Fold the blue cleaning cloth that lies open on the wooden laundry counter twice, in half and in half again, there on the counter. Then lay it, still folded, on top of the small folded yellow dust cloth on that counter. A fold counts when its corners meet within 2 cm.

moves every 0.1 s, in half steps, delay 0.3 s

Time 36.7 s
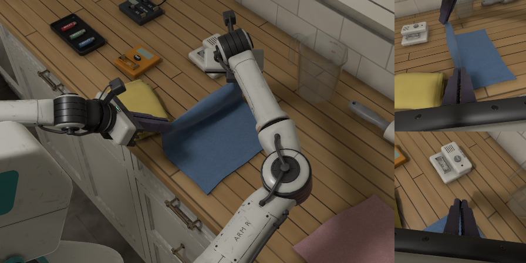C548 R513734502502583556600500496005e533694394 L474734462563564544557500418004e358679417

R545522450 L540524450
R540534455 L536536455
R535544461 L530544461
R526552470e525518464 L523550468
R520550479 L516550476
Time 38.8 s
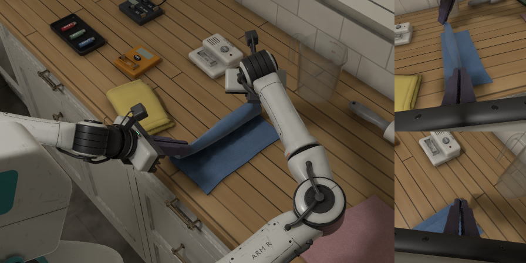C548 R522737492502583556600501496005e543697383 L483737450563564544557500418004e368676415

R529548471 L527550467
R520556479 L519556477
R512548488 L511548484
R508534493 L505534490
R504518495 L502518492
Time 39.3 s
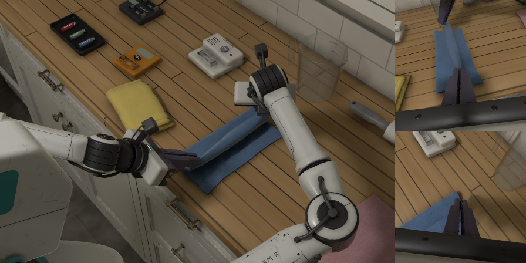C548 R528745484502583556600501495005e549702375 L489745443563564544557500418004e376679415

L501508495
hold
hold
R502500499500500500513 L500502496500500500514
hold
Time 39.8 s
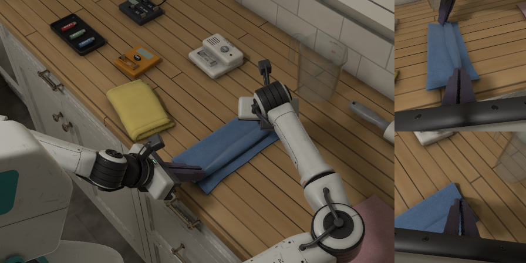C548 R529751483502583556600500496005e550704374 L491751442563564544557500418004e378681416

R501500502
hold
hold
hold
hold
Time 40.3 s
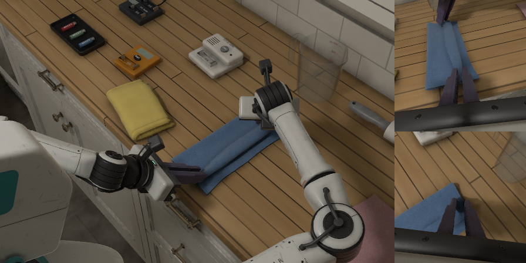C548 R530751483502583556600500495018e550704374 L491751441563564544557500418017e378681416

L501500502
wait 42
R501500497 L501500497
R509502488 L509502488
R522504478 L521504476
R529502471 L529502471
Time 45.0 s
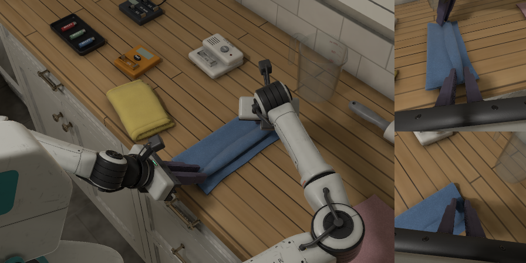C548 R530751483502583556600500496018e550704374 L491751441563564544557500418018e378681416

R532498467 L532498467
R529488466 L529486466
R526478470 L525476471
R515476482 L513462483
R504474495499498498500e498484497 L496448498498500501503
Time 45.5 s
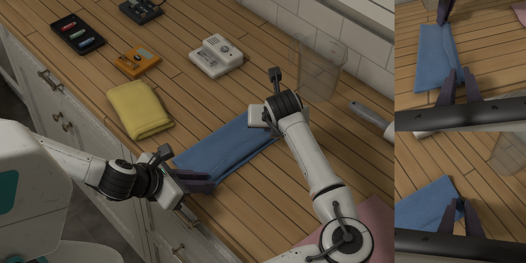C548 R536751476502583556600500495018e554707365 L497751434563564544557500418018e386681413

R498468501497494499500e494482506 L475436505e465464488
R497462502496490498507 L457432510500498500514
R496462500492476495500 L436442513500494500500
R492458502488462496513 L414458519500492500524
R489456504488456496500 L403474521500490500500
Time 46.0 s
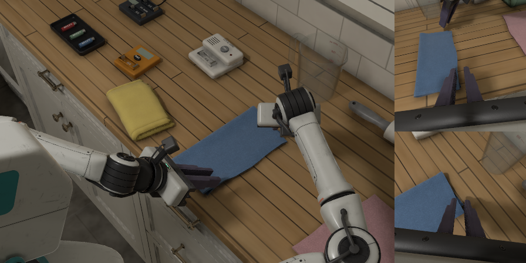C548 R539743473501583555600500499018e554704365 L496737432562565544558500418018e380673410

R486460508488456496515 L398486521500490500508
R483478515491456496500 L397492522498490501500
R478498522492456498500 L398494524498488501500e410492486
R482518517495458499500 L404492523501490502500
R488528512497462499500 L415490518501490502500
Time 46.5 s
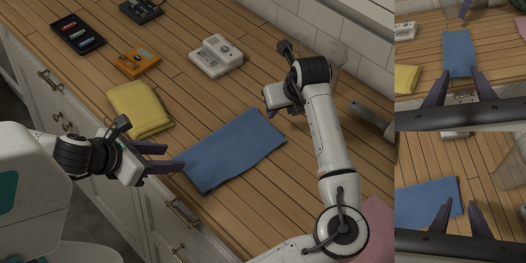C548 R536732474486589544594498535036e548698375 L471728437559564549564500423049e355669409

R494530506497470499500 L434488514
R495524503498478501500 L451490511498494501500
R497512499 L474494507
R500502500500498500500
hold
